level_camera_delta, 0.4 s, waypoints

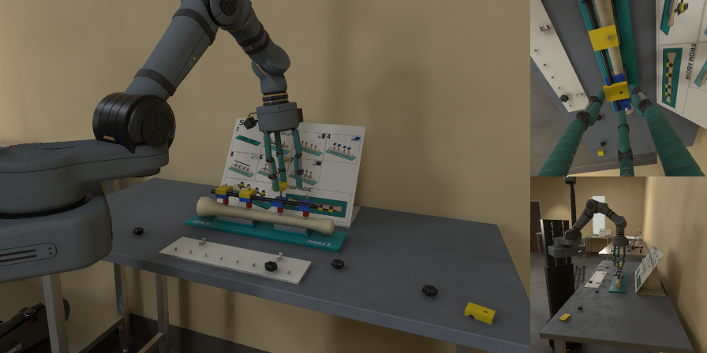R 59 278 991, 15 99 -6, -14 9 99, 51. Base. Camera 1273, 1 26 97, 100 -2 0

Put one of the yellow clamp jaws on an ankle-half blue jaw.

R499505501500500500493 B500500500
